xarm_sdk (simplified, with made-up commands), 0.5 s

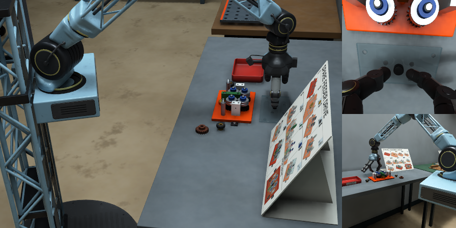R 777 -94 48, 0 0 -100, 34 94 0, 28, tips 0 -28 175, 30 123 158, 0 24 176, -30 119 162. Camera 207 -1664 949, 11 86 -50, 99 -15 -5
arm.set_servo_cartesian([776.7, -94.0, 47.7, 179.7, 0.1, 160.0])
arm.set_gripper_position(157)
arm.move_thumb(0.0, -28.0, 174.6)
arm.move_index(30.3, 123.1, 158.3)
arm.move_middle(0.0, 23.5, 176.2)
arm.move_ring(-30.3, 119.3, 161.8)

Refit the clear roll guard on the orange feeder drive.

arm.set_servo_cartesian([776.4, -93.4, 34.2, 179.7, 0.2, 160.0])
arm.set_gripper_position(203)
arm.move_thumb(0.0, -30.6, 175.3)
arm.move_index(30.3, 124.9, 156.5)
arm.move_middle(0.0, 28.3, 177.6)
arm.move_ring(-30.3, 120.8, 159.9)
